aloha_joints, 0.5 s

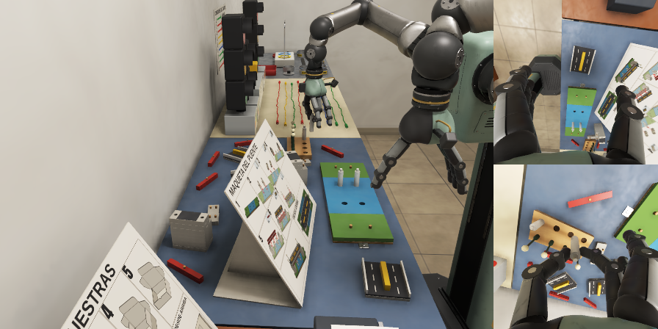R joints 130 66 -126 125 -82 13 32, 420 -347 145, 1 0 -100, -39 92 -1, 10, tips 0 -16 144, 23 78 145, 0 12 146, -23 78 145. L joints 8 131 3 131 -69 37 -48, 349 399 266, 0 0 -100, 100 -8 0, 126, tips 0 76 145, 23 -74 147, 0 -74 147, -23 -74 147. Torso joints 629. Base. Camera 676 1082 636, -1 -90 -43, -100 2 -3
[0.134, 2.281, 0.061, 2.291, -1.197, 0.646, -0.835, 1.00, 0.000, 0.076, 0.145, 0.023, -0.074, 0.147, 0.000, -0.074, 0.147, -0.023, -0.074, 0.147, 2.268, 1.144, -2.206, 2.180, -1.424, 0.219, 0.560, 0.08, 0.000, -0.016, 0.144, 0.023, 0.078, 0.145, 0.000, 0.012, 0.146, -0.023, 0.078, 0.145, 0.629, 0.000, 0.000, 0.000]

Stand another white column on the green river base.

[0.131, 2.276, 0.058, 2.294, -1.194, 0.638, -0.832, 1.00, 0.000, 0.076, 0.145, 0.023, -0.074, 0.147, 0.000, -0.074, 0.147, -0.023, -0.074, 0.147, 2.208, 0.926, -2.122, 2.279, -1.311, 0.262, 0.905, 0.00, 0.000, -0.004, 0.139, 0.023, 0.078, 0.145, 0.000, -0.006, 0.138, -0.023, 0.078, 0.145, 0.632, 0.000, 0.000, 0.000]
